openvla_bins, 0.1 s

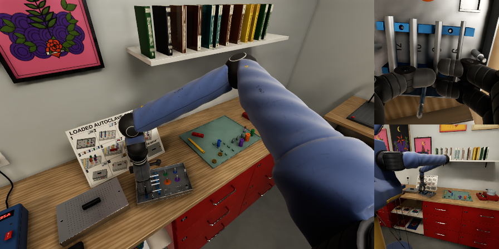R -195 296 815, 0 81 59, 29 56 -77, 1, tips 0 -13 158, 15 10 159, -15 10 159. Base. Camera 756, 0 -81 -59

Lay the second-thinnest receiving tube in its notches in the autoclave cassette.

128 129 128 128 128 128 0 128 128 128 128 128 128 128 128 128 128 128 128
